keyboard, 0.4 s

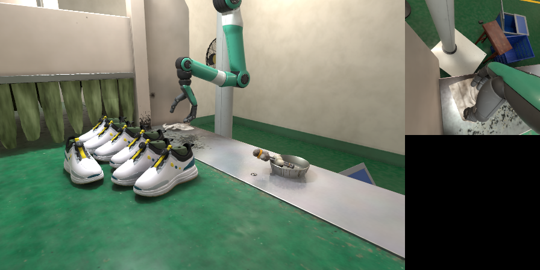R -124 284 1307, -57 82 2, 82 57 1, 67, tips 21 15 153, 30 102 155, 5 102 154. Camera 353, 0 29 96, 100 0 0

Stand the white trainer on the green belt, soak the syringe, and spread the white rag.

> a6 f15 w2 l1 z13 thumb 0 -2 0 index 0 1 0 middle 0 2 0
